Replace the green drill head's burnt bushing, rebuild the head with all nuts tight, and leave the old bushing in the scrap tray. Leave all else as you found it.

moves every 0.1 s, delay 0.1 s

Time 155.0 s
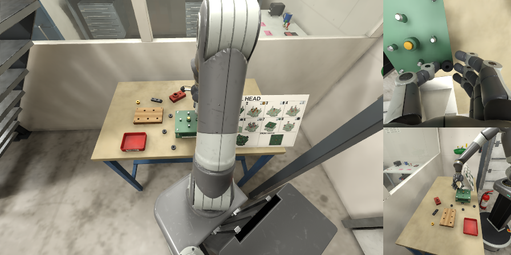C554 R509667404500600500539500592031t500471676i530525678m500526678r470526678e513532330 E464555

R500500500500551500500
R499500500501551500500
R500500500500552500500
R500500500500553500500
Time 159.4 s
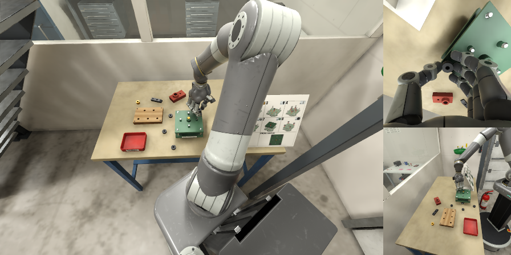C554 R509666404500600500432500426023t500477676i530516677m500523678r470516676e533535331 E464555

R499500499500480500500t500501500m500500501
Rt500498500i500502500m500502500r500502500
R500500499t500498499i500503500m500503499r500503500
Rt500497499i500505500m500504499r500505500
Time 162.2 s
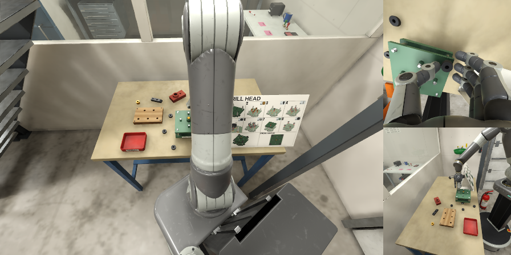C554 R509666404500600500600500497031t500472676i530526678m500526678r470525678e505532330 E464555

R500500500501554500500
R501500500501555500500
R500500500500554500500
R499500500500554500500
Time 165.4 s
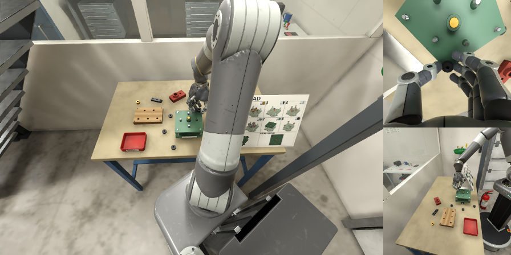C554 R509666404500600500407500537023t500477675i530519677m500523678r470518677e523533330 E464555

R500500501500448500500
R500500500500448500500
R499500500500448500500
R500500500500449500500
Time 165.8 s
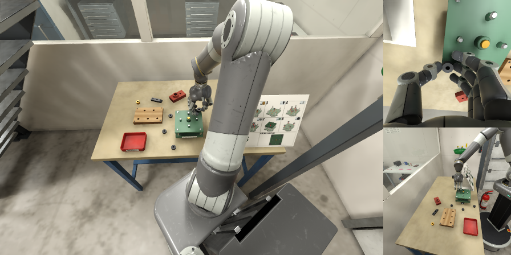C554 R509666404500600500405500468023t500477675i530519677m500523678r470518677e528534330 E464555

R500500500500448500500e516504502
R500499500500450499500
R500498500500469500500
R499497499500490500500
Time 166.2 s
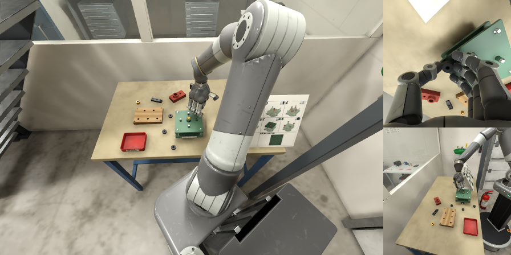C554 R509666404500600500446500416023t500477675i530519677m500523679r470518677e533535331 E464555

R499494499500499500500
R500491500
hold
R500498500
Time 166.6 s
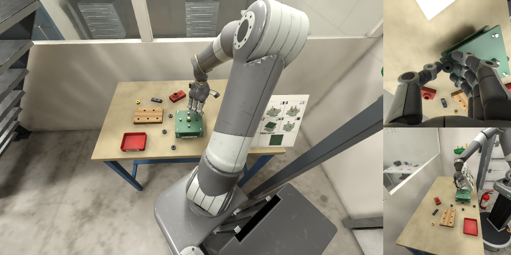C554 R509663404500600501446500416023t500477675i530519677m500524679r470518677e533534329 E464555

hold
hold
R499495503500506500500
R497491509500514500500
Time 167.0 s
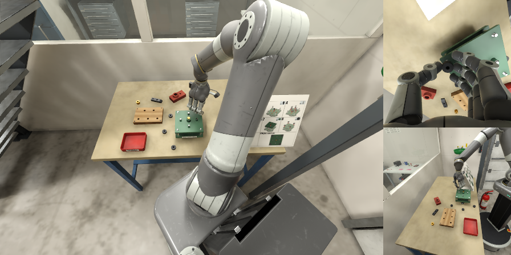C554 R509662405500600500443500418023t500477675i530519677m500524679r470518677e532534329 E464555

R493492516499527500500
R490496523499538500500
R489503526500545500500
R489509525500549501500
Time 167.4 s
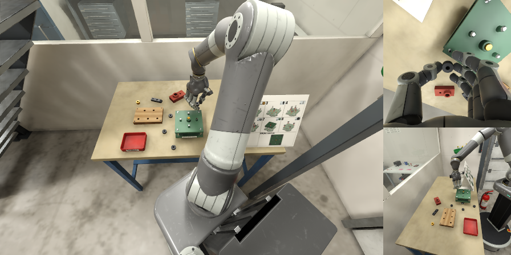C554 R505661414500600499409500458023t500477675i530519677m500524679r470518677e528537335 E464555

R490515523500549501500
R492520521501547500500
R493527518501541500500e491516521
R494532514501533501500m500491497
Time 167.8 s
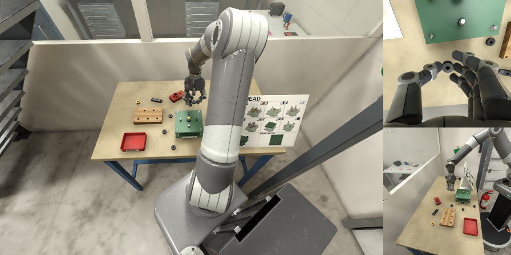C554 R501670423499600500404499527023t500477675i530519677m500524679r470518677e523543346 E464555

R497538509501521501500
R498541504501510500500
R499537500
R500529499
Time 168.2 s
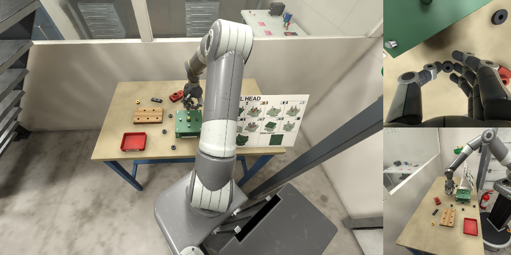C554 R500687426499600500412499547023t500477675i530519677m500523678r470518677e521552354 E464555

R500518499
R500510499t500504499m500493498
R500504500t500502499m500497499
R501501500500501500500t500499500i500501500m500501500r500501500
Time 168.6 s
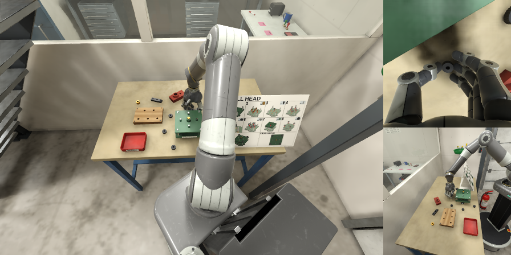C554 R500692426499600501412499547024t500477675i530519677m500524679r470518677e520554357 E464555

Rt500498500i500502500m500502500r500502500
R500500500t500496500i500504500m500503500r500504500
Ri500504500m500503500r500504500
Rt500497500
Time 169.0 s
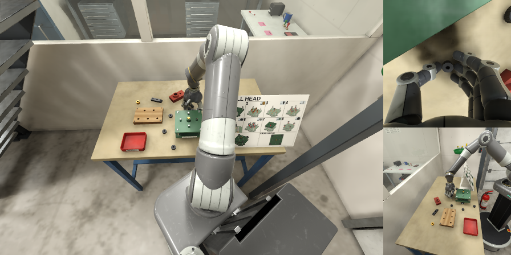C554 R500692426499600501412499547030t500474675i530522677m500527679r470522677e520554357 E464555

Rm500501500
R500495500
R500488500t500499500
R500479500i500502501r500502501
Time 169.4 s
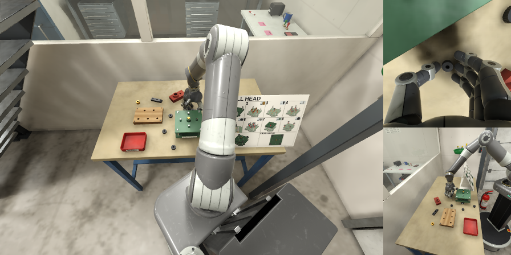C554 R500690426499600501412499547032t500473675i530523677m500527679r470522677e520553356 E464555

R500473500i500503501m500499500r500503501
R500473499t500499500r500503501
R500476500
R500485500r500502500
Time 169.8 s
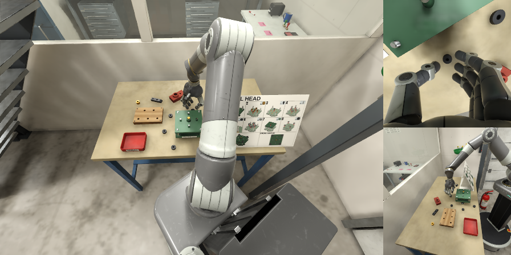C554 R500678426499600501412498547032t500472675i530525678m500527679r470525678e520547350 E464555

Ri500501500
hold
hold
Rr500501501
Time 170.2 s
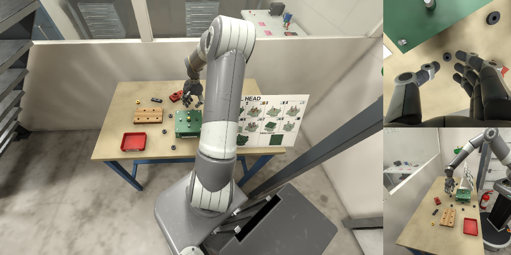C554 R500677426499600501412499547032t500472675i530526678m500527679r470527678e520547350 E464555

Rt500492503i500512503m500508502r500512503
Rt500472507i500534505m500527505r500537505
Rt500452505i500569497m500549503r500571495
Rt500447499i500578483m500554497r500577483
Rt500461495m500540494
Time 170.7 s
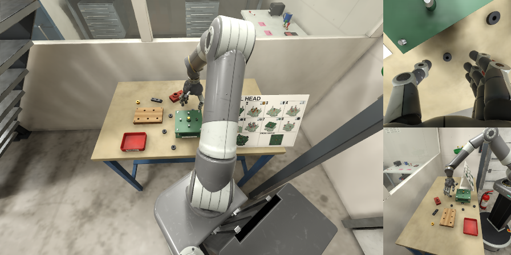C554 R500677426499600501412499547129t500426681i530599674m500577682r470601674e520547350 E464555

Rt500477495i500527486
Rt500486496i500516489r500516489
Rt500492497i500512491r500511491
Rt500500498m500497500
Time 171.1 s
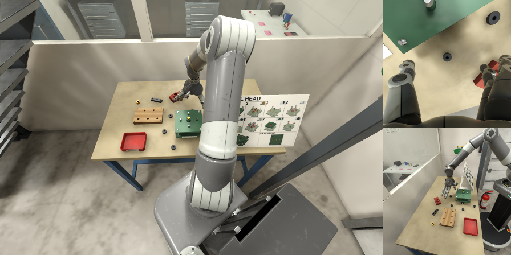C554 R500677426499600501412499547152t500408677i530621661m500590678r470620660e520547350 E464555

R500495500t500511499m500488500
R500489500m500488500
R500484499t500510499m500489499
R499481498t500508499m500489499
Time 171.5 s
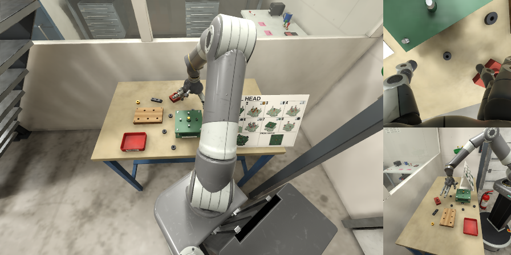C554 R500672425499600501412498547132t500420676i530623658m500576678r470624657e520545348 E464555

R499481494500501500500t500507500m500488500
R498483489500502500500t500506500m500487500
R497485485500503501500t500507500m500487501
R497487483500504501500t500507499m500488500
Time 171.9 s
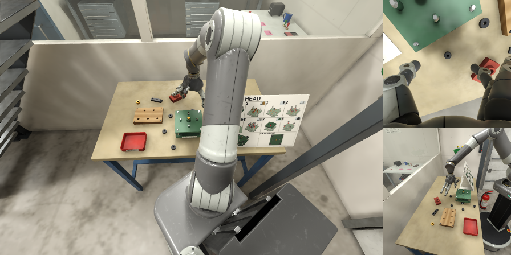C554 R499665421498600501413498550112t500427676i530623658m500562678r470624657e520540341 E464555

R497487482500504501500t500508499m500488500
R496487481500504500500t500508500m500488500
R496487481500504500500t500509500m500488495
R496488482500504501500t500510500m500488490
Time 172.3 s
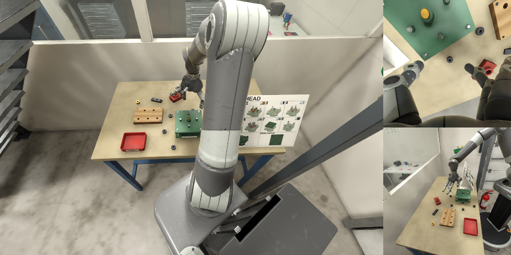C554 R498659413498600502417497555089t500436676i530623658m500548677r470624657e518534333 E464555

R497490481500504501500t500510500m500487484
R497493480500504501500t500510500m500488486
R496498480500504500500t500510500m500490491
R496502479499504500500t500511494m500497497
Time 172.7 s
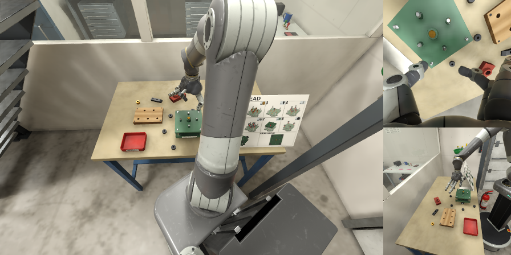C554 R496657405497600504420495560062t500446676i530623658m500532661r470624657e517529324 E464555

R496504478499504501500t500512490m500497500
R497505479500504501500t500512485m500498500
R497506479500504500500t500513486
R496506479500504500500t500510491
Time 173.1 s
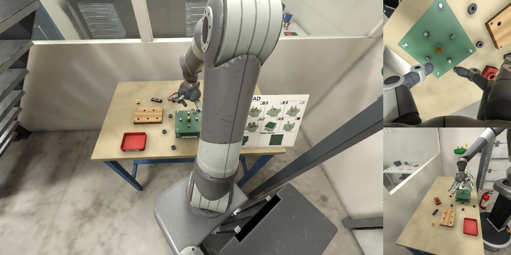C554 R494659395496600503424495565044t500462662i530623658m500529660r470624657e515527319 E464555

R496506482500503501500t500505500i500501499m500493497r500499501
R497507486500502501500t500494505i500502498m500499500r500501500
R499507493t500498500
R499508497t500500497i500502498m500503501
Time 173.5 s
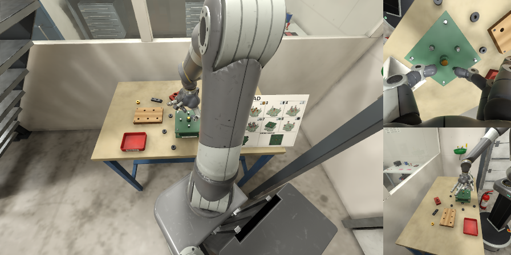C554 R493662389495600504427494568040t500464661i530623659m500527660r470624657e515526316 E464555

R500507499t500503496
R500505500t500503498
R500503500t500503499m500499500
Rt500503500i500504497m500501500r500502498
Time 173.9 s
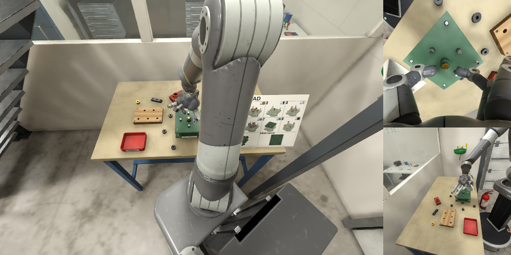C554 R493664389495600504427494568038t500467658i530622660m500528660r470623659e515526317 E464555

hold
Ri500502498m500501500
Rr500503497
R500504500
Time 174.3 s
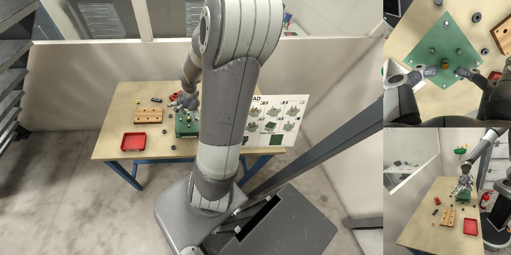C554 R493664389495600504427494568037t500469658i530625657m500529660r470623659e515526317 E464555

R500509500
R500513500
R500514500t500503500m500497500r500502498
R500512500t500505500m500495500
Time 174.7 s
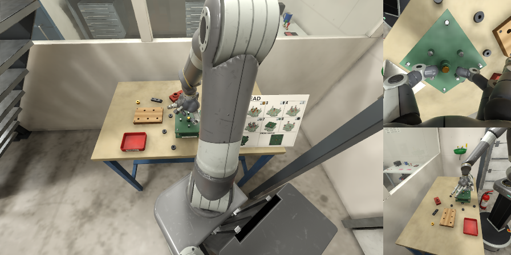C554 R493669389495600504427494568036t500469658i530625657m500529660r470622659e515528321 E464555

R500508500
R500504500501501500500t500504500m500495500
Rt500498500m500495500
R500500500m500495500
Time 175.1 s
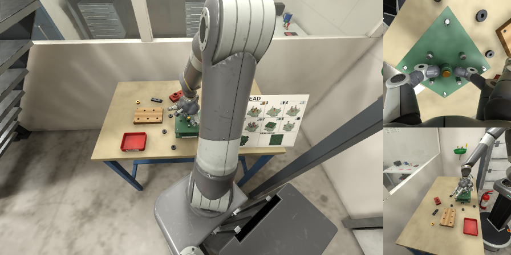C554 R493672389495600504427494568026t500472658i530625657m500522660r470622660e515529323 E464555

Rm500495500
Rm500495500
Rt500501500m500499500
Rt500508497i500497503m500490495r500501499
Rt500516493i500493506m500479487r500498502
Rt500521489i500493506m500471480r500494505
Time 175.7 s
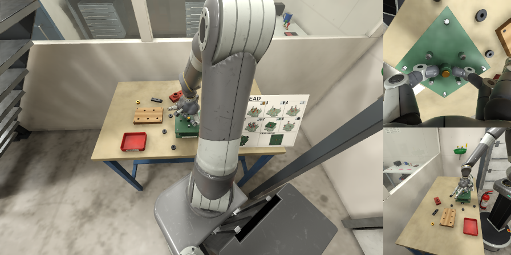C554 R493672389495600504427494568020t500474657i530622659m500518659r470620661e515529323 E464555

Rt500519490i500492506r500492506
Rt500520490i500492506m500470481r500491506
Ri500492506r500493505
R500498500i500492505r500492505
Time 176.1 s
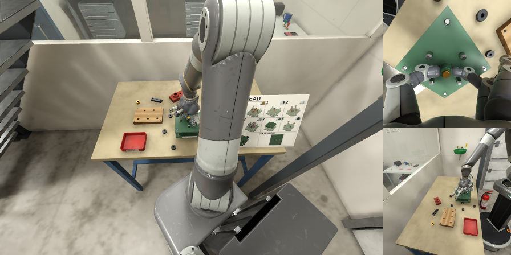C554 R493672388496600504427494568019t500475657i530613667m500517659r470611668e515529323 E464555

Ri500492505m500470480r500492505
Ri500492505
Ri500492505r500494503
hold
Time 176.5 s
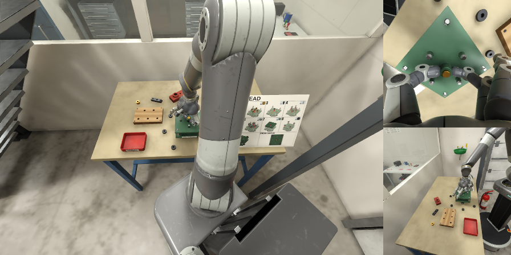C554 R493672388496600504427494568019t500475657i530603673m500517660r470603673e515529323 E464555

Ri500496502r500496502
R500497500r500496502
R500494500
R500489500i500498500r500497501
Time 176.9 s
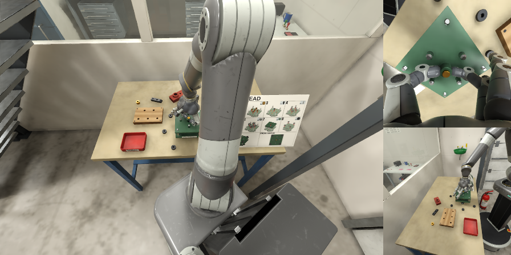C554 R493671388495600504427494568019t500475657i530599675m500517660r470599675e515528322 E464555

R500483500
R502477502i500497501r500497501
R504474507
R510477516
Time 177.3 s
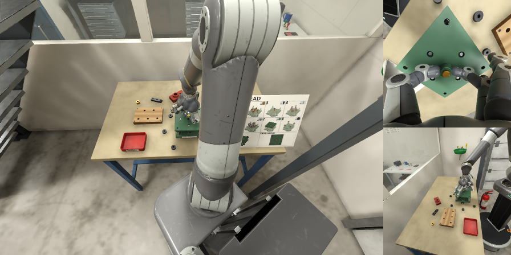C554 R494664389495600505427493568019t500475657i530597675m500517660r470596676e515526316 E464555

R518482529e510504511
R525486540
R529489546
R529493546
